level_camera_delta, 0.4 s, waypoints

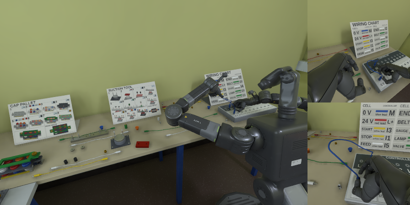R 593 638 1021, -58 81 -7, -12 0 99, 7, tips 18 31 106, 18 63 108, 7 44 69, -10 41 61, -22 40 55. L 447 482 975, 64 76 7, 11 0 -99, 12, tips 17 -28 107, 17 -66 108, 6 -43 74, -10 -40 66, -21 -39 59. Base. Camera 1496, -3 46 89, 100 6 0

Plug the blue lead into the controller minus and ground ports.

R499499500499501501493t500505500i501493500m499500506r500499506l501499505 L500500500500500500499t500501500i500500500m500500500r500500500l500500500 B500500500
